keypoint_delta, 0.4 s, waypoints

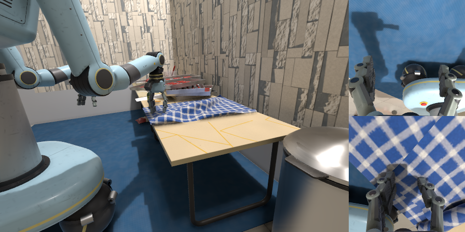R -90 238 792, -2 100 1, 97 3 -25, 43. L -531 240 1000, -11 97 -21, 88 0 -48, 104. Camera 582, -2 32 95, 100 7 0

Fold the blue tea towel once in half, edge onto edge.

R507502498510500497485500504 L500500500500501500500501500
